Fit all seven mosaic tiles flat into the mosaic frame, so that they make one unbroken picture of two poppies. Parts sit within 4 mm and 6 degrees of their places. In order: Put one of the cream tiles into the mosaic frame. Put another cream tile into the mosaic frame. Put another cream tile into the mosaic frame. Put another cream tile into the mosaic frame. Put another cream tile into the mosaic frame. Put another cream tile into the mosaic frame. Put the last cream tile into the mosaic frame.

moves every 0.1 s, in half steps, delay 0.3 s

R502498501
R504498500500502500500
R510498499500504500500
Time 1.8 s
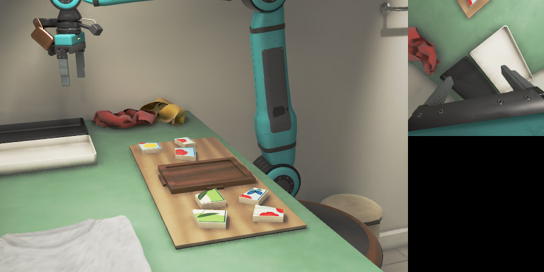C518 R408566584500600500490500400110

R524498495500510500500
R537500491500518500500
R551502487500526500500
R564504483500534500467
R575506480500540500500
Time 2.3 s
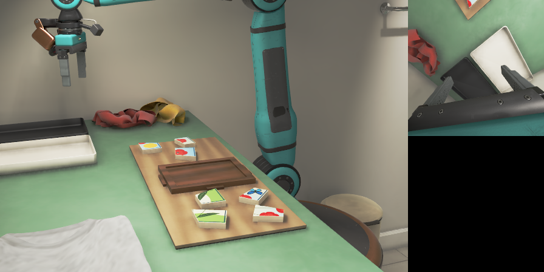C518 R410566584500600500487500401110

R583506478500544500500
R588508478500546500500
R589512476500546500500
R589516476500546500500
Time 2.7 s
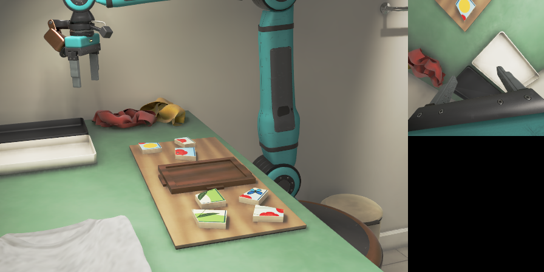C518 R421567581500600500467500406077

R589518476500546500500
R589522476500548500500
R587530475498548499500
R583538475498548499500
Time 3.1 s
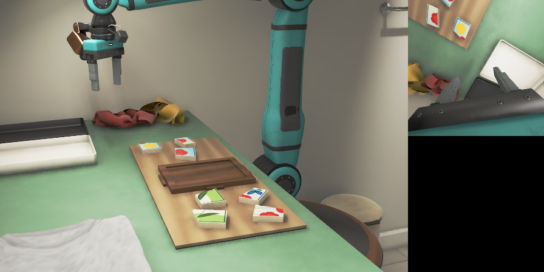C518 R436570577500600501442500418077

R581542474498546499500
R573548477500546500500
R562554480500544500500
R546556487500538500500
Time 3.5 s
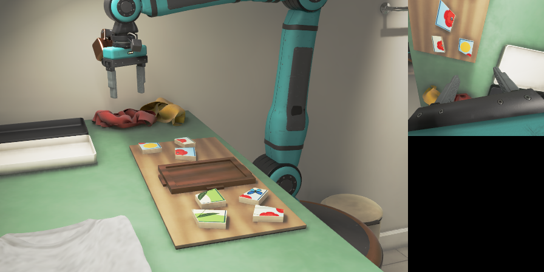C518 R450576572500600500421500438077

R532552493500532500500
R519542495500524500500
R511530497500518500500
R507518499
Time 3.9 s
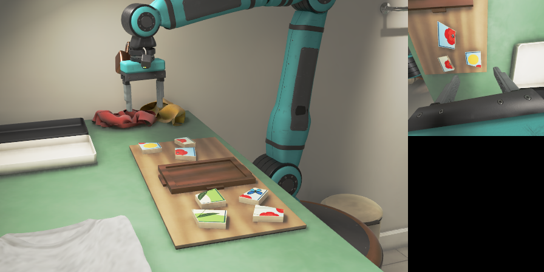C518 R460585569500600500408500460077

hold
R502502501
hold
hold
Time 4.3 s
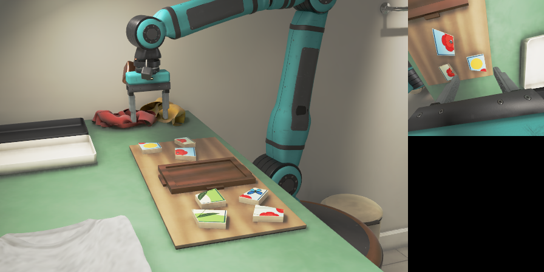C518 R462591569500600501405500469077

hold
hold
hold
R503496502
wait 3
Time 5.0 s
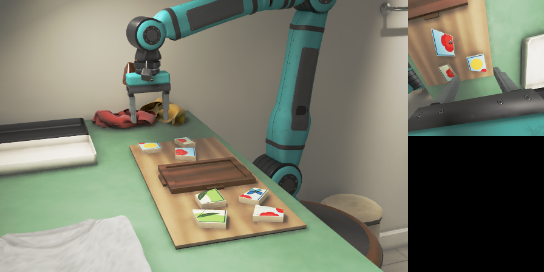C518 R462591569500600501405500469077

hold
R502502501497500501500
R502508501
R500518500
R499528502500502500500
R499542502
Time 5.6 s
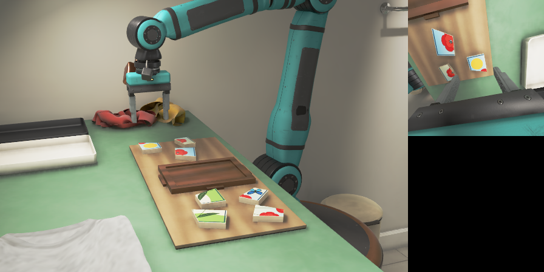C518 R462591569500600500405500469077

R499550502
R500556500
R500558500
R500552500
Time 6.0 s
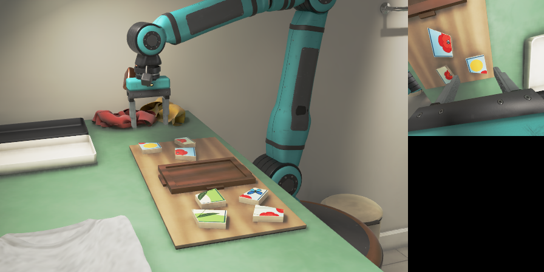C518 R461597569500600500405500470077

R502542501
R502528501
R503518499
R503510499
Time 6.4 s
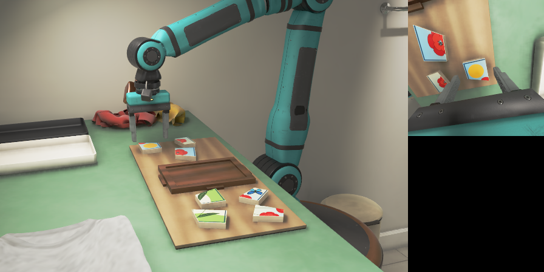C518 R461606569500600500405500470077

hold
hold
hold
hold
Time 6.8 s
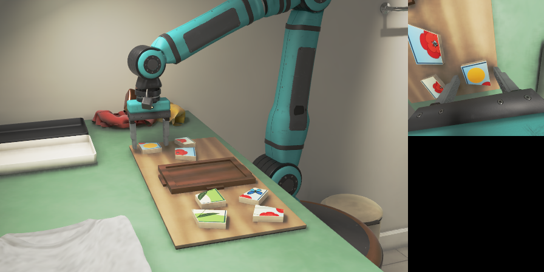C518 R461610569500600500405500470077

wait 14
R502498501500502500494
hold
R502498501500500500494
hold
R502498501500500500494
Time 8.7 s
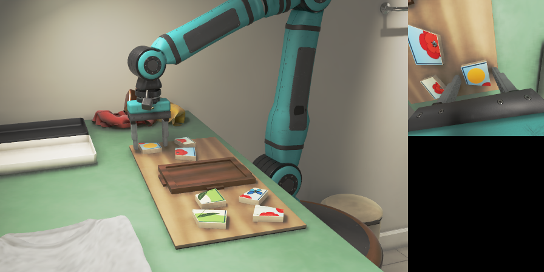C518 R461610569500600500404500471071

hold
R500498500500500500494
hold
R502498501499500502494
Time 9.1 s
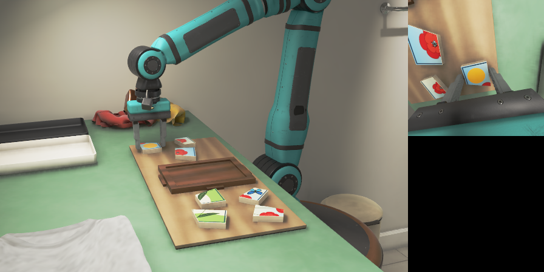C518 R461610569500600500404500470060

R502498501
hold
R502498501500500500500
hold
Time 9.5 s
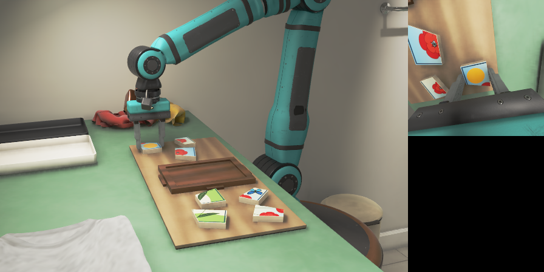C518 R461610569500600499404500470053

hold
R502496501500496500500
R502494501503492499500
R504488500503486499500
R503484499502480501500
R505476496500470500500
R506472494500462500500
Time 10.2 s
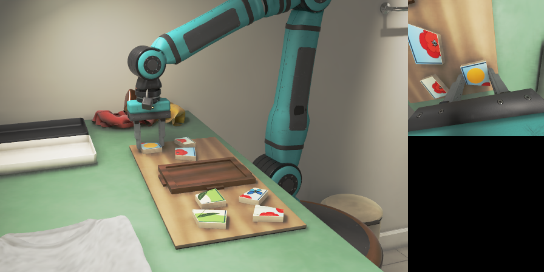C518 R461610569500600500405500468053

R508470491500456500500
R509468489500454500500
R509468484498452499500
R511470481498452499500
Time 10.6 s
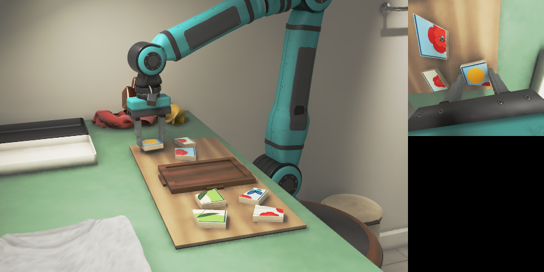C518 R462606568500600501413501451053

R514474478500452500500
R516476475500452500500
R516478475500450500500
R515482474498450499500
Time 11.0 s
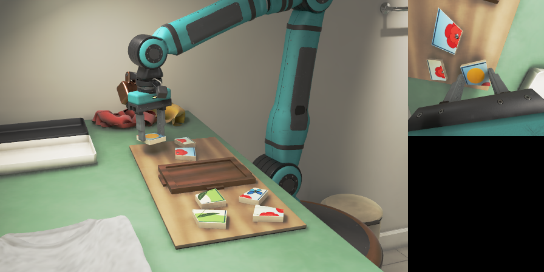C518 R463601566500600500430501429053

R515484474498450499500
R515486474500452500500
R516486472500452500500
R514488471499452502500
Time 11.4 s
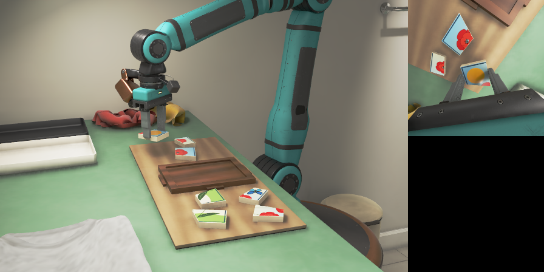C518 R465598561500600501454501411053

R514488471498450499500
R514488471498450499500
R517490470500450500500
R518490469500452500500
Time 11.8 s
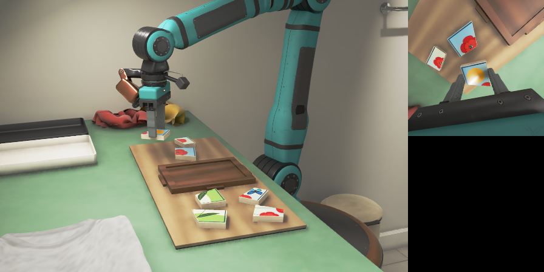C518 R468596556500600501482501402053

R518492471500452500500
R517492470498452499500
R517494470498450499500
R518496469498450499500
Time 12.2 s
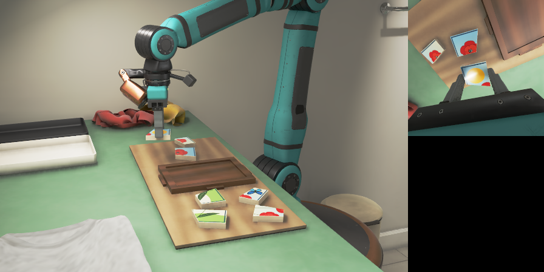C518 R470595551500600501511501401053

R518496469500450500500
R518496469500452500500
R518498469499452502500
R517500470498452499500
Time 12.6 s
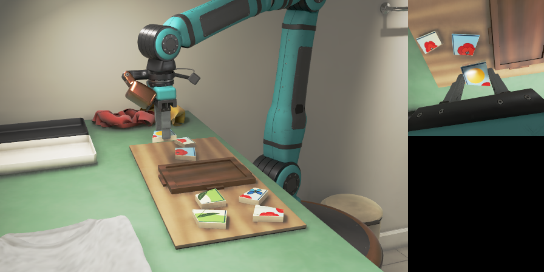C518 R473594546500600500540500408053

R518502471498450499500
R517502470500450500500
R518502471500452500500
R519502470500452500500
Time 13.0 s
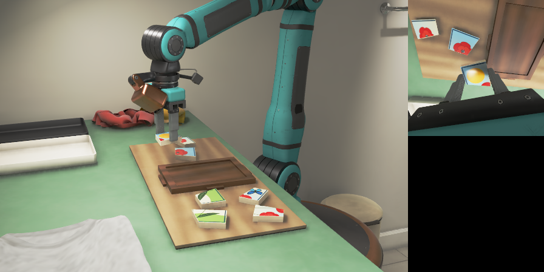C518 R475594540500600500565500424053

R518504471498452499500
R518504471498450499500
R517506470498450499500
R515508469500452500500
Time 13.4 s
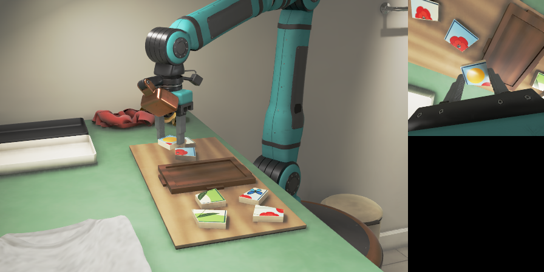C518 R478595535500600501584501446053

R514510471500452500500
R515514474500452500500
R515516477500450500500
R515518477500450500500
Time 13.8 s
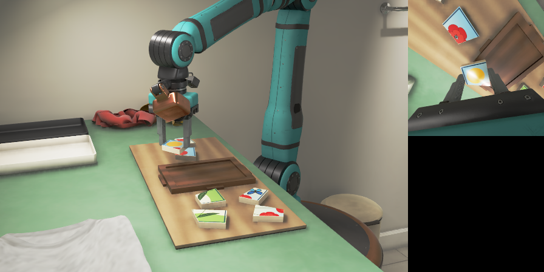C518 R481597530500600500596500473053

R513518480498454499500
R510518483498456499500
R509518489498462499500
R506516494500470500500
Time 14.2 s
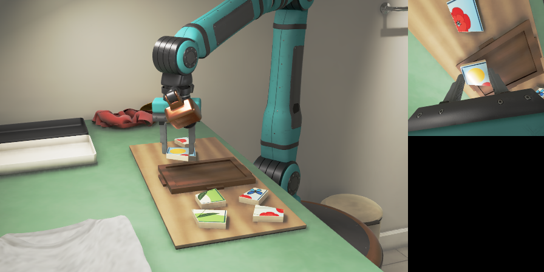C518 R483600525500600501600500502053

R504512497500478500500
R503508499500486500500
R502504501500492500500
hold
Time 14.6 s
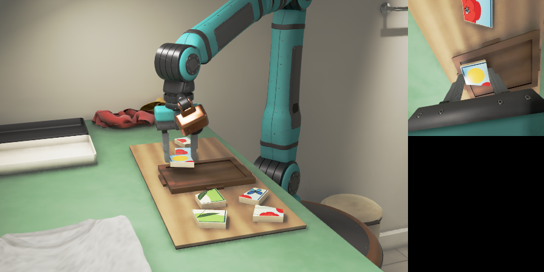C518 R484603523500600500597500523053

hold
hold
hold
hold
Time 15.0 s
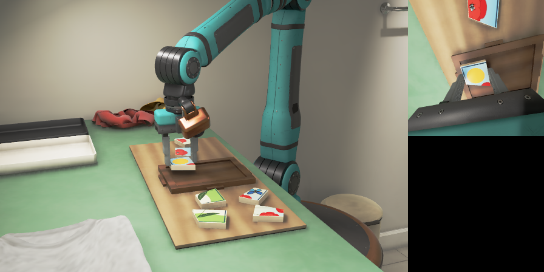C518 R484604523500600500596500528053

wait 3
R502498501
R502500501499500502500
R502502501
R501506503
R501508503
R501508503
R501508503
R501508503
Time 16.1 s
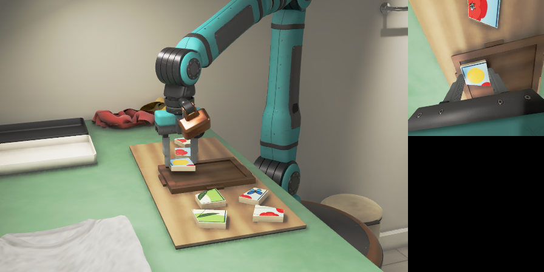C518 R484605523500600500596500528053

R500506504
R497504505
R497500505
R497498505
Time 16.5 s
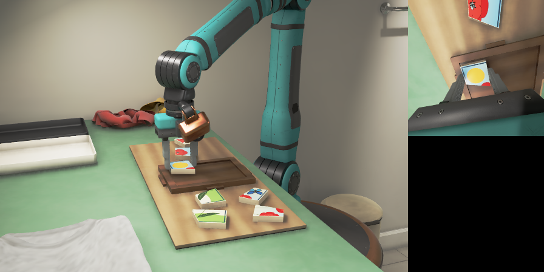C518 R484607523500600500596500528053

R499498502
hold
R502498501
hold
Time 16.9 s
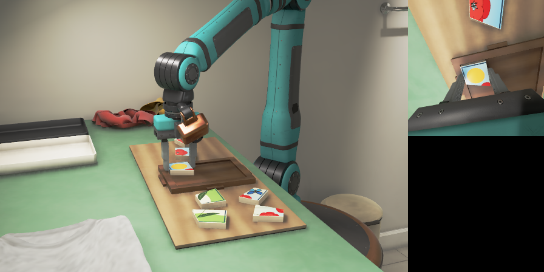C518 R483608524500600500596500528053

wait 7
R502500501500500500519
hold
hold
hold
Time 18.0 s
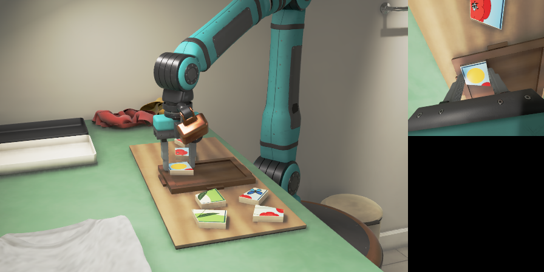C518 R483608524500600500596500528054

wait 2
R501492503
R503484504500502500500
R503472506500504500500
R504464514500506500503
R505456528500506500500
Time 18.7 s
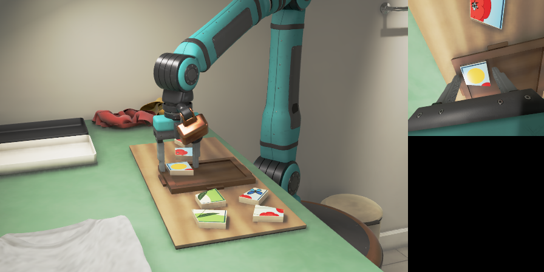C518 R483608524500600500596500528072

R506452542500508500500
R508456559500510500500
R509464574500512500500
R509478583500512500500
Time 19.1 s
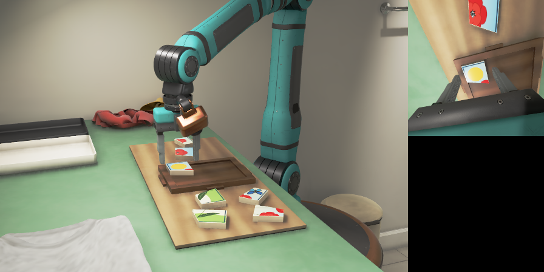C518 R483602527500600500597500525072

R509492586500512500500
R508508585502512501500
R507524582502512501500
R508538571502512501500
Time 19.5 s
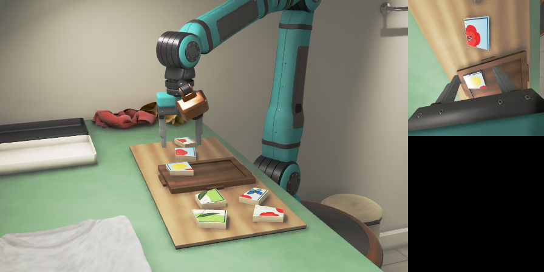C518 R484597539500600500598500518075

R506548558500510500500
R505550540500510500500
R502546524502508501500
R501534510
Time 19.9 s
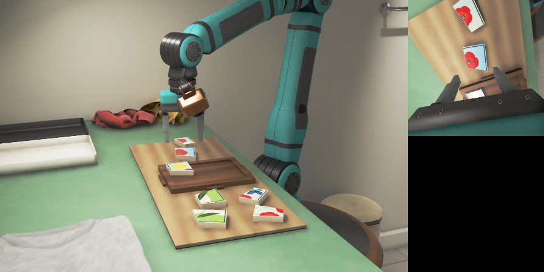C518 R485601552500600500599500511075

R502524505
R502510501500502500500
hold
hold
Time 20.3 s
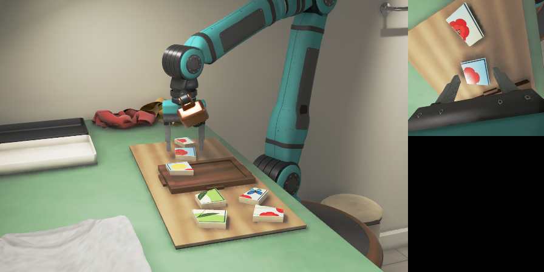C518 R485609556500600500600500507075

hold
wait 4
R502500501500500500494
hold
hold
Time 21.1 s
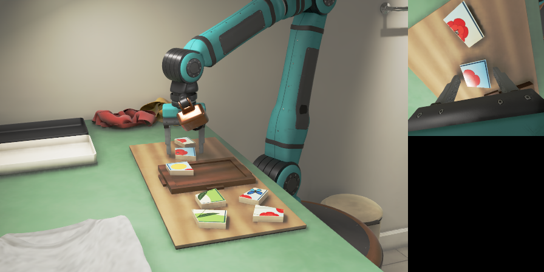C518 R485610556500600500600500506075

R502498501499500502494
hold
R503498499500500500494
hold
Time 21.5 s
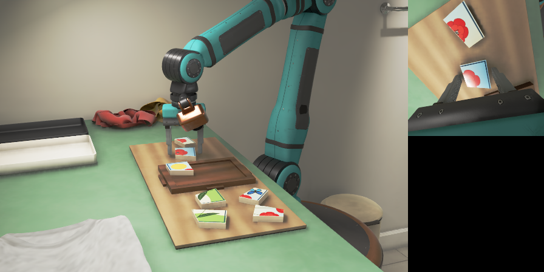C518 R485610557500600500600500506063

R503498499500500500494
R502498501
R502498501500500500494
R502498501500500500500
